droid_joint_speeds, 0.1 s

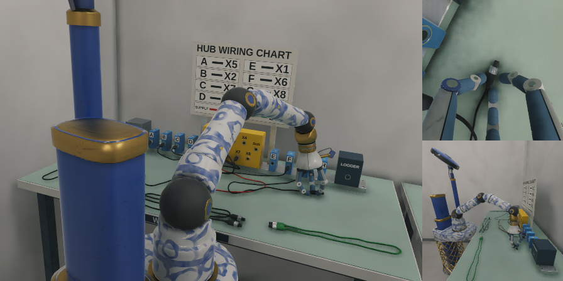R joints -13 56 -36 64 19 61 148, 667 -107 16, 7 -24 -97, -96 -28 0, 25, tips 0 -21 147, 18 11 146, -16 10 145. Torso joints 471. Base. Camera -491 -396 545, 81 50 -31, 54 -84 6

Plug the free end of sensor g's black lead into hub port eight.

[-0.01, -0.11, 0.04, 0.23, 0.09, -0.26, -0.03, 0.87, 0.000, 0.012, 0.000, 0.000, 0.000, 0.000, 0.000, 0.000, 0.000, 0.000, 0.000, 0.000, 0.00]
